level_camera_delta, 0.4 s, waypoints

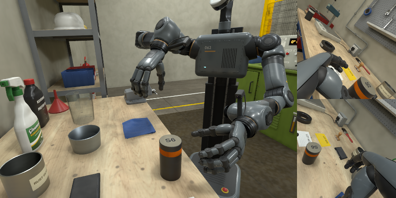R 7 153 545, 0 100 1, -69 1 -73, 76, tips 17 0 123, 28 93 125, 6 93 125, -17 93 121. L 125 257 366, -97 23 6, 6 -1 100, 88, tips 17 6 124, 28 -99 125, 6 -99 125, -17 -99 121. Camera 355, -1 32 95, 100 4 0

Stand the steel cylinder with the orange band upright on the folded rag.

R500500500500500500499t501500500i500499500m500500500r500500500 L488506501500500500495t500498501i500502501m500501500r500501500
